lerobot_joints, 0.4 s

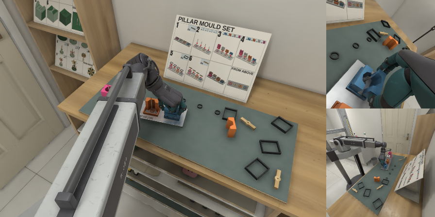R joints -39 83 112 -36 -89 102, 575 280 80, -1 1 -100, 49 -87 -1, 51, tips 15 13 122, 24 79 123, 7 79 123, -8 28 65, -17 31 57. Torso joints 708. Base. Camera 158 -107 710, 46 49 -74, 70 -71 -3
{"j1.pos": -38.6, "j2.pos": 82.6, "j3.pos": 112.4, "j4.pos": -35.8, "j5.pos": -89.5, "j6.pos": 101.5, "grip.pos": 54, "thumb_x.pos": 15.3, "thumb_y.pos": 13.2, "thumb_z.pos": 122.2, "index_x.pos": 24.1, "index_y.pos": 79.0, "index_z.pos": 122.8, "middle_x.pos": 6.8, "middle_y.pos": 78.8, "middle_z.pos": 123.0, "ring_x.pos": -7.9, "ring_y.pos": 27.8, "ring_z.pos": 65.0, "little_x.pos": -16.8, "little_y.pos": 31.0, "little_z.pos": 56.7, "t1.pos": 708.3, "forward.pos": 0.0, "left.pos": 0.0, "turn_left.pos": 0.0}

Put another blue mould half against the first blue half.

{"j1.pos": -38.2, "j2.pos": 82.4, "j3.pos": 119.4, "j4.pos": -35.4, "j5.pos": -89.6, "j6.pos": 101.5, "grip.pos": 39, "thumb_x.pos": 16.2, "thumb_y.pos": 30.0, "thumb_z.pos": 119.0, "index_x.pos": 22.5, "index_y.pos": 68.9, "index_z.pos": 122.1, "middle_x.pos": 5.6, "middle_y.pos": 66.4, "middle_z.pos": 120.7, "ring_x.pos": -8.0, "ring_y.pos": 27.9, "ring_z.pos": 63.5, "little_x.pos": -16.3, "little_y.pos": 30.6, "little_z.pos": 58.2, "t1.pos": 708.4, "forward.pos": 0.1, "left.pos": 0.0, "turn_left.pos": 0.0}
